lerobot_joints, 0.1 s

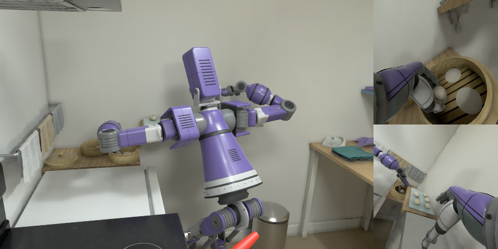R joints -62 76 128 140 126 -46 -8, 353 -198 294, 31 35 -88, 59 66 47, 96, tips 15 -12 123, 21 106 124, 4 106 125, -13 107 122. L joints 84 83 -62 111 -105 45 -168, 508 343 30, 5 -2 -100, -95 32 -5, 38, tips 14 -12 124, 24 -65 126, 7 -64 126, -10 -42 59. Torso joints 368. Base. Camera -1124 892 724, 81 -51 -29, -53 -85 2
{"right_j1.pos": -62.3, "right_j2.pos": 76.4, "right_j3.pos": 127.8, "right_j4.pos": 139.8, "right_j5.pos": 126.0, "right_j6.pos": -46.4, "right_j7.pos": -7.8, "right_grip.pos": 100, "right_thumb_x.pos": 15.0, "right_thumb_y.pos": -12.0, "right_thumb_z.pos": 123.1, "right_index_x.pos": 21.1, "right_index_y.pos": 105.7, "right_index_z.pos": 124.2, "right_middle_x.pos": 4.0, "right_middle_y.pos": 106.2, "right_middle_z.pos": 125.3, "right_ring_x.pos": -12.5, "right_ring_y.pos": 106.7, "right_ring_z.pos": 121.6, "left_j1.pos": 84.3, "left_j2.pos": 82.8, "left_j3.pos": -61.9, "left_j4.pos": 110.7, "left_j5.pos": -104.7, "left_j6.pos": 44.5, "left_j7.pos": -167.9, "left_grip.pos": 39, "left_thumb_x.pos": 14.2, "left_thumb_y.pos": -11.8, "left_thumb_z.pos": 124.0, "left_index_x.pos": 23.8, "left_index_y.pos": -65.1, "left_index_z.pos": 125.8, "left_middle_x.pos": 6.8, "left_middle_y.pos": -64.2, "left_middle_z.pos": 125.8, "left_ring_x.pos": -10.0, "left_ring_y.pos": -42.2, "left_ring_z.pos": 58.6, "t1.pos": 368.4, "forward.pos": 0.0, "left.pos": 0.0, "turn_left.pos": 0.0}

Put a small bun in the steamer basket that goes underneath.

{"right_j1.pos": -62.4, "right_j2.pos": 76.4, "right_j3.pos": 127.8, "right_j4.pos": 139.8, "right_j5.pos": 125.9, "right_j6.pos": -46.4, "right_j7.pos": -7.8, "right_grip.pos": 100, "right_thumb_x.pos": 14.9, "right_thumb_y.pos": -11.9, "right_thumb_z.pos": 123.1, "right_index_x.pos": 21.1, "right_index_y.pos": 105.6, "right_index_z.pos": 124.3, "right_middle_x.pos": 3.9, "right_middle_y.pos": 106.2, "right_middle_z.pos": 125.3, "right_ring_x.pos": -12.6, "right_ring_y.pos": 106.7, "right_ring_z.pos": 121.6, "left_j1.pos": 84.3, "left_j2.pos": 82.7, "left_j3.pos": -61.9, "left_j4.pos": 110.6, "left_j5.pos": -104.7, "left_j6.pos": 44.5, "left_j7.pos": -167.9, "left_grip.pos": 58, "left_thumb_x.pos": 15.2, "left_thumb_y.pos": -5.8, "left_thumb_z.pos": 124.0, "left_index_x.pos": 23.8, "left_index_y.pos": -78.1, "left_index_z.pos": 125.8, "left_middle_x.pos": 6.8, "left_middle_y.pos": -81.2, "left_middle_z.pos": 124.8, "left_ring_x.pos": -10.0, "left_ring_y.pos": -41.2, "left_ring_z.pos": 62.6, "t1.pos": 368.4, "forward.pos": 0.0, "left.pos": 0.0, "turn_left.pos": 0.0}
